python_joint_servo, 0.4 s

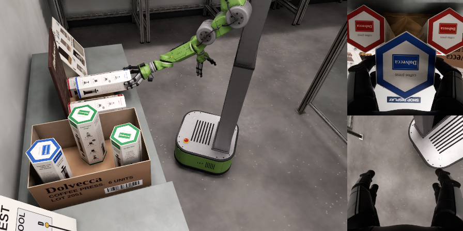R joints 26 -18 11 53 5 -77 -49, 125 -292 631, -39 -10 -92, 52 79 -31, 126, tips 18 -74 147, 18 74 147, -18 74 147, -18 -74 147. L joints -4 -43 78 15 57 45 -151, 498 313 880, 78 52 -33, -56 83 0, 99, tips 18 58 148, 18 -57 147, -18 -57 148, -18 58 147. Torso joints 843. Base. Camera -63 1390 1821, 17 -68 -72, -96 -29 5
right.servo_j([0.456, -0.315, 0.191, 0.930, 0.087, -1.347, -0.854])
right.gripper.move(0.126)
right.move_thumb(0.018, -0.074, 0.147)
right.move_index(0.018, 0.074, 0.147)
right.move_middle(-0.018, 0.074, 0.147)
right.move_ring(-0.018, -0.074, 0.147)
left.servo_j([-0.074, -0.749, 1.354, 0.266, 0.999, 0.781, -2.631])
left.gripper.move(0.099)
left.move_thumb(0.018, 0.058, 0.148)
left.move_index(0.018, -0.057, 0.147)
left.move_middle(-0.018, -0.057, 0.148)
left.move_ring(-0.018, 0.058, 0.147)
torso.move(0.843)
base.move(0.000, 0.000, 0.000)

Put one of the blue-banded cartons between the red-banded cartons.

right.servo_j([0.457, -0.341, 0.209, 0.959, 0.099, -1.372, -0.853])
left.servo_j([-0.066, -0.595, 1.152, 0.244, 0.872, 0.820, -2.517])
left.gripper.move(0.084)
left.move_thumb(0.018, 0.034, 0.148)
left.move_index(0.018, -0.017, 0.144)
left.move_middle(-0.018, -0.018, 0.145)
left.move_ring(-0.018, 0.017, 0.144)
torso.move(0.838)
